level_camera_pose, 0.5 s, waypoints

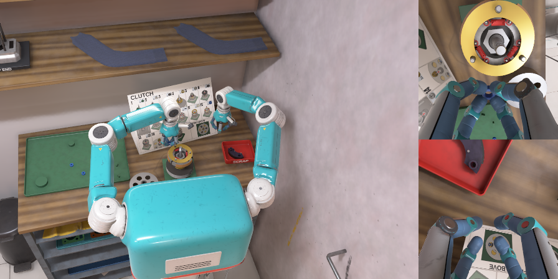R 175 1428 1313, -1 100 0, -99 -1 14, 24, tips 0 -19 123, 19 0 123, 0 19 123, -19 0 123. L -60 1353 1142, 0 100 -1, 75 0 -66, 10, tips 0 12 122, 11 0 122, 0 -11 122, -12 0 122. Base. Camera 1555, 6 75 65, 100 -9 0
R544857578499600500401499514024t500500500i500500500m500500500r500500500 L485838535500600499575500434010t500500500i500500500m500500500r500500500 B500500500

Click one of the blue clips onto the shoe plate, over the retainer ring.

R544857578499600500401499514025i499500500 L508838534500600500576500435000t500486492i478500486m500520486r521500487
